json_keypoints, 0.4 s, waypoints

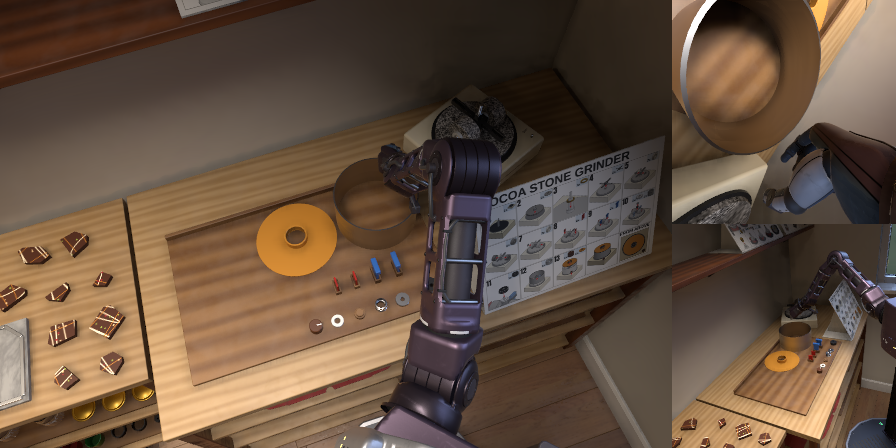R 325 -620 161, -20 -82 -53, 91 5 -42, 22, tips 13 16 105, 13 65 105, 5 36 62, -9 34 55, -18 33 50. Base. Camera 77 32 1156, 28 -39 -88, -88 -47 -7
{"arm": {"points": [349.3, -521.3, 224.9, 305.9, -621.2, 170.4, 344.1, -619.2, 152.5], "thumb": [12.5, 15.8, 104.5], "index": [12.6, 64.9, 105.3], "middle": [5.1, 36.3, 62.0], "ring": [-8.7, 34.0, 55.1], "little": [-18.3, 33.3, 49.6]}, "base": [0.0, 0.0, 0.000]}

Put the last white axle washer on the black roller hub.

{"arm": {"points": [361.1, -468.4, 250.2, 339.6, -564.7, 179.2, 374.7, -554.6, 165.7], "thumb": [12.7, 16.0, 104.4], "index": [12.9, 62.1, 105.2], "middle": [5.2, 36.3, 62.6], "ring": [-8.7, 34.0, 55.8], "little": [-18.0, 33.3, 49.0]}, "base": [0.0, 0.1, 0.000]}
